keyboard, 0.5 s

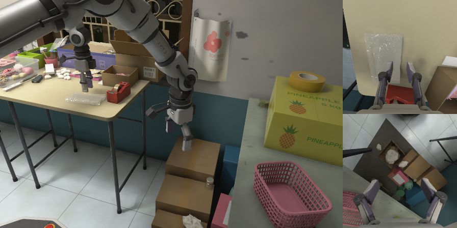R 40 468 635, 0 100 0, -47 0 88, 96. L -357 458 1001, 0 100 0, 16 0 99, 34. Camera 1253, 2 50 86, 100 -4 0

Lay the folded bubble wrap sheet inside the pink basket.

L> d3 f27 s1 e1
